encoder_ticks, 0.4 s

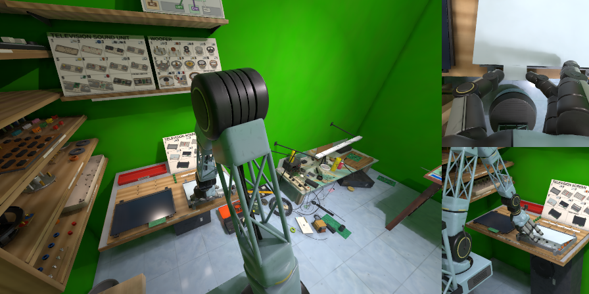R joints -14 21 -11 135 8 2 88, 609 23 101, 39 -3 -92, -2 -100 3, 44, tips 0 -35 175, 30 103 174, 0 32 177, -30 103 174. Torso joints 505. Base. Camera 22 167 838, 77 -34 -54, -40 -91 0
1892,2283,1926,3588,2134,2067,3046,44,0,-35,175,30,103,174,0,32,177,-30,103,174,505,0,0,2048

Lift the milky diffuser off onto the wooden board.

1875,2287,1890,3404,2105,2443,3060,29,0,-17,170,30,108,169,0,3,168,-30,109,169,506,0,0,2048
